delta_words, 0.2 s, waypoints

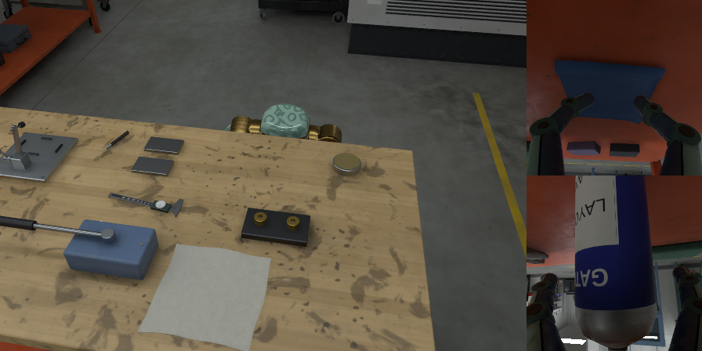R -341 1495 1192, -29 59 -76, 93 1 -36, 83, tips 0 -50 96, 0 49 96. L 176 1546 1085, -6 94 -35, 99 0 -17, 30, tips 0 20 97, 0 -20 97. Camera 1829, 0 67 75, 100 0 0

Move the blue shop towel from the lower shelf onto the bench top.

R right 8 up 17 away 22t500499500i500500500 L left 5 down 18 near 16 open 1t500500500i500500500
